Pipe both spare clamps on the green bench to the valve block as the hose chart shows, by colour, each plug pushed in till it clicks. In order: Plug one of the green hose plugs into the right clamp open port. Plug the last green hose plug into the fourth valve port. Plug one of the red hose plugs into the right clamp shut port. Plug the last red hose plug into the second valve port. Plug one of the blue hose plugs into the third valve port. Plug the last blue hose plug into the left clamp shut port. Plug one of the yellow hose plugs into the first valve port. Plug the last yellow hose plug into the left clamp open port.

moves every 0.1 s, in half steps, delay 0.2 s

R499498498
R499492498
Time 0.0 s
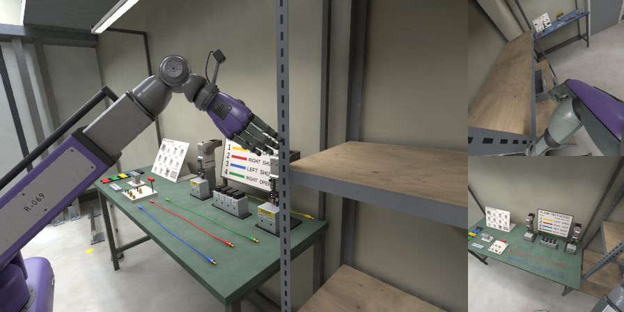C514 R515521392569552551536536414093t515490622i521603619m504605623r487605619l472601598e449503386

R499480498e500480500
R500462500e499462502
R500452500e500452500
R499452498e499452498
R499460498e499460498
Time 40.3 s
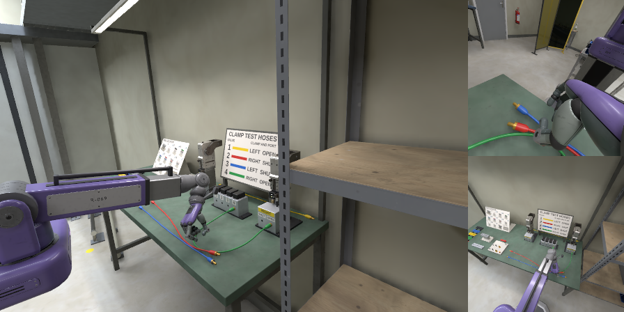C514 R459631458530593477440500420011t517527604i518569606m506536587r492531578l482532570e438582478

R517520495509492495500i500497499
R529532491514488491500t501509497i502490496m500499497r500499497l501500498
R534538489517484488500t500502500i500498500m500501500r499500500l501500500
R536538489519484488500t500505498i501494498m500500499r500500499l501500499
R533536490517486488500t501511496i502489495m500499496r500499496l501500497
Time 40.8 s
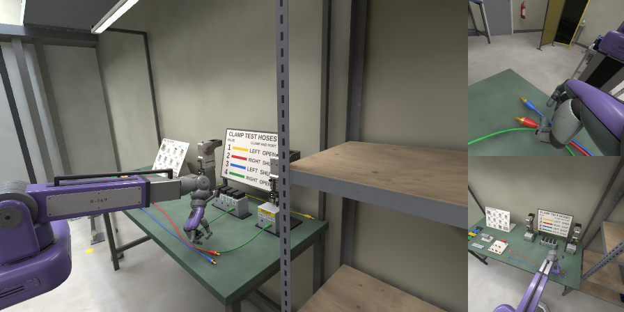C514 R464637457536592488447510416002t518532602i519563603m506536585r492531577l482532569e438585474

R521534494512490492500t500498501i500502501m500500501r500500501l500501501
R510530497507494496500
R501524498i498509504m500501503l500501502
R499522496502500499500l500500501
R498514492500504500500
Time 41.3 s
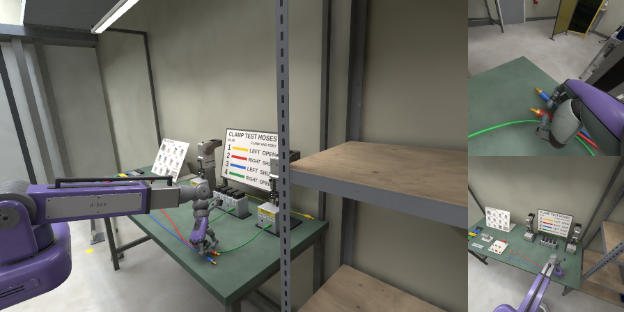C514 R469645456542591499454520414004t518531604i518565605m506536586r491531578l482533570e438590469

R497506490500506500500
R497502490500506500500l501500501
R496500489502506499500
R495500489502506499500
R495500489502506499500i499503502
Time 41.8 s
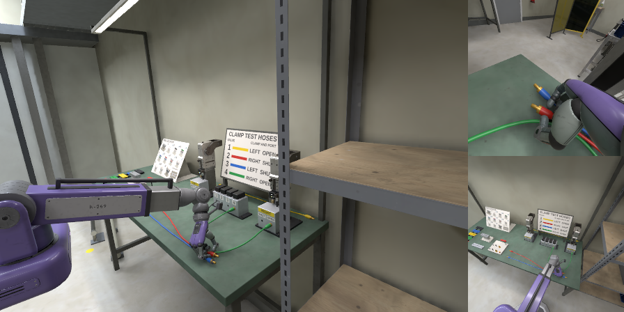C514 R469647454542591497450520416005t518530604i518564604m506536586r491531579l482532571e438592468

R495500491500508500500r500500499
R497500490500508500500
R498502492497506503500
R499504496495502504500
R500508500493500504500i499503501
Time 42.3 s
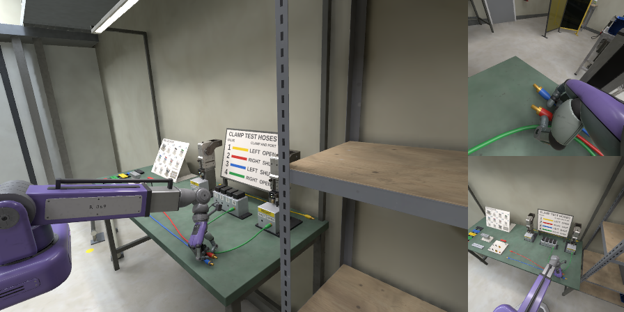C514 R467647452541591494445520419006t518530604i518565605m506536586r491531579l482532571e439592467

R500510500493500504500
hold
R502506499499500502500t500503500i500498501
Rt499505500i500497501
Ri500497501
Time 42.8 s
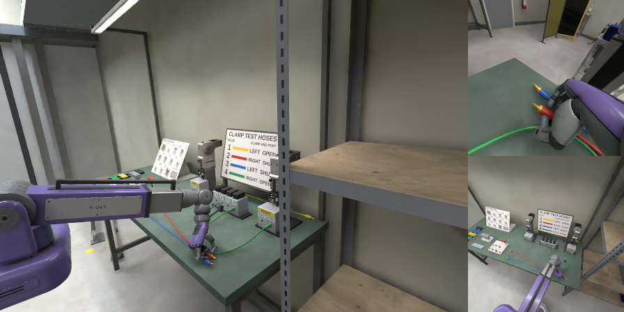C514 R467648452538592489445514418005t518530604i518564604m506536586r491531579l482532571e440594469

Rt500504500i501496500
Rt500503498i500497499
Rt501512494i502489494m500499497r500499496l501500497
Rt502521487i504481487m500498496l501499496
R500504500t503523486i505480486m500498496r500499496l502499496
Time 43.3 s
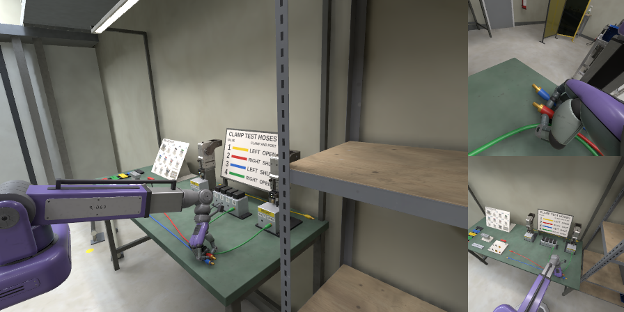C514 R467648452538592489445514418000t518534604i519560603m506536586r491531578l482532570e441594469

Rt503523486m500498496r500499496l502499496
Ri505481486m500498496r500499496l502500496
Rt503523485m500499496r500499496l501499496
Rm500499496r500499496l501499496
Rt503524484m500499496r500499496l500499496
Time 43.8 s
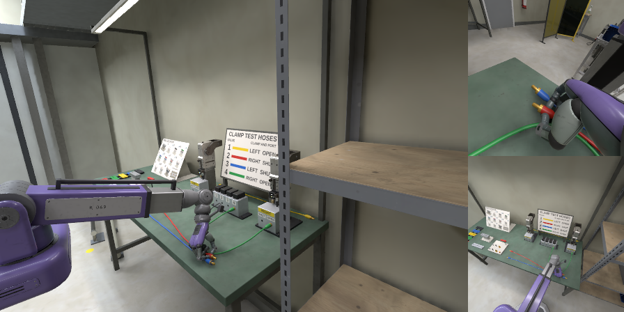C514 R467648452538592490445514418000t518535604i519558602m507533579r492530572l484531563e441594469

Rm500499496r500499496
R500500500i505480486m500499496r500499496
R498486501m500499496r500499496l500501498
R497466503
R501446510498494499500t503522485i505481486m500500497r500500496
